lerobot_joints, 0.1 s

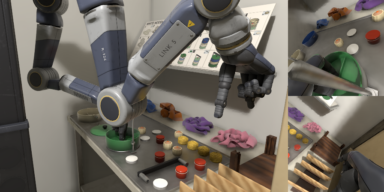R joints 51 15 19 118 33 -114 -52, 294 -441 1114, 0 0 -100, 100 1 0, 69, tips 15 -11 124, 15 103 125, 6 43 74, -10 40 66, -21 39 60. L joints -31 -8 -20 81 -40 -82 107, 304 91 831, 0 0 -100, -68 -73 0, 0, tips 15 -38 124, 16 -58 125, 7 -45 63, -10 -43 56, -22 -42 51. Torso joints 780. Base. Camera -103 -690 1240, 54 81 -23, 83 -55 0
{"right_j1.pos": 51.5, "right_j2.pos": 15.5, "right_j3.pos": 18.5, "right_j4.pos": 117.5, "right_j5.pos": 32.9, "right_j6.pos": -114.5, "right_j7.pos": -51.6, "right_grip.pos": 72, "right_thumb_x.pos": 15.2, "right_thumb_y.pos": -10.6, "right_thumb_z.pos": 123.5, "right_index_x.pos": 15.4, "right_index_y.pos": 103.3, "right_index_z.pos": 124.5, "right_middle_x.pos": 6.3, "right_middle_y.pos": 43.2, "right_middle_z.pos": 74.4, "right_ring_x.pos": -9.7, "right_ring_y.pos": 40.1, "right_ring_z.pos": 66.1, "right_little_x.pos": -21.0, "right_little_y.pos": 39.1, "right_little_z.pos": 60.1, "left_j1.pos": -30.7, "left_j2.pos": -8.0, "left_j3.pos": -20.3, "left_j4.pos": 80.6, "left_j5.pos": -40.1, "left_j6.pos": -81.7, "left_j7.pos": 107.1, "left_grip.pos": 0, "left_thumb_x.pos": 15.1, "left_thumb_y.pos": -37.9, "left_thumb_z.pos": 124.0, "left_index_x.pos": 15.9, "left_index_y.pos": -57.7, "left_index_z.pos": 124.8, "left_middle_x.pos": 6.7, "left_middle_y.pos": -45.1, "left_middle_z.pos": 63.0, "left_ring_x.pos": -9.8, "left_ring_y.pos": -43.0, "left_ring_z.pos": 55.8, "left_little_x.pos": -21.9, "left_little_y.pos": -41.8, "left_little_z.pos": 51.1, "t1.pos": 780.0, "forward.pos": 0.0, "left.pos": 0.0, "turn_left.pos": 0.0}

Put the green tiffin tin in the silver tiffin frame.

{"right_j1.pos": 48.0, "right_j2.pos": 11.7, "right_j3.pos": 16.7, "right_j4.pos": 117.4, "right_j5.pos": 32.4, "right_j6.pos": -109.9, "right_j7.pos": -50.0, "right_grip.pos": 54, "right_thumb_x.pos": 15.2, "right_thumb_y.pos": 1.4, "right_thumb_z.pos": 124.5, "right_index_x.pos": 15.4, "right_index_y.pos": 91.3, "right_index_z.pos": 125.5, "right_middle_x.pos": 6.3, "right_middle_y.pos": 43.3, "right_middle_z.pos": 74.6, "right_ring_x.pos": -9.7, "right_ring_y.pos": 40.6, "right_ring_z.pos": 66.2, "right_little_x.pos": -21.0, "right_little_y.pos": 38.8, "right_little_z.pos": 60.5, "left_j1.pos": -30.7, "left_j2.pos": -8.0, "left_j3.pos": -20.3, "left_j4.pos": 80.6, "left_j5.pos": -40.1, "left_j6.pos": -81.7, "left_j7.pos": 107.1, "left_grip.pos": 0, "left_thumb_x.pos": 15.1, "left_thumb_y.pos": -36.9, "left_thumb_z.pos": 124.0, "left_index_x.pos": 15.9, "left_index_y.pos": -59.7, "left_index_z.pos": 124.8, "left_middle_x.pos": 6.7, "left_middle_y.pos": -45.1, "left_middle_z.pos": 62.9, "left_ring_x.pos": -9.9, "left_ring_y.pos": -43.2, "left_ring_z.pos": 55.6, "left_little_x.pos": -21.6, "left_little_y.pos": -41.8, "left_little_z.pos": 51.3, "t1.pos": 779.9, "forward.pos": -0.2, "left.pos": 0.1, "turn_left.pos": 0.0}
